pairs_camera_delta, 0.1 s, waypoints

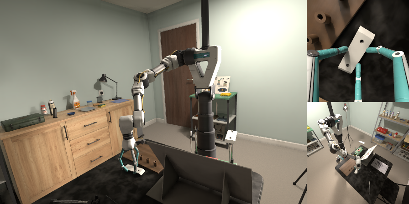R -124 397 929, 8 97 22, -49 23 -84, 52, tips 0 -36 199, 26 16 199, -26 16 199. Camera 1307, -8 -97 -22

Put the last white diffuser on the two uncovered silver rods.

position x=+5 y=-32 z=-4 rotation rx=-0.5 ry=+0.0 rz=+0.1 grip=-15 thumb thumb_x=+0 thumb_y=+8 thumb_z=-1 index index_x=-3 index_y=-5 index_z=-1 middle middle_x=+5 middle_y=-7 middle_z=-1
